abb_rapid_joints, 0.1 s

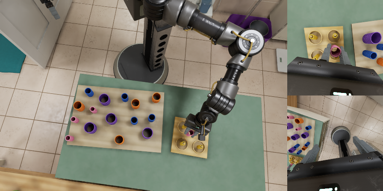R joints 134 -9 -108 86 -67 45 -172, 453 59 428, 0 0 -100, 0 -100 0, 110. L joints 90 132 -107 98 -50 -4 -86, 92 774 140, 30 24 -92, 64 -77 1, 27. Torso joints 875. Camera 363 748 1101, -14 -25 -96, -91 41 3
T_ROB_R: MoveAbsJ [134.5,-9.1,-107.9,86.0,-66.8,45.5,-172.4], vmax, fine, tool0;
T_ROB_R: g_MoveTo 110.0;
T_ROB_L: MoveAbsJ [89.9,132.4,-107.0,98.1,-50.4,-3.5,-85.9], vmax, fine, tool0;
T_ROB_L: g_MoveTo 27.1;
Set_torso [875.4];

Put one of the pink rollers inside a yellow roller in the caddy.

T_ROB_R: MoveAbsJ [134.5,-9.2,-108.0,85.9,-66.8,45.5,-172.5], vmax, fine, tool0;
T_ROB_L: MoveAbsJ [90.0,130.6,-106.9,92.4,-51.0,-4.9,-79.6], vmax, fine, tool0;
T_ROB_L: g_MoveTo 18.2;
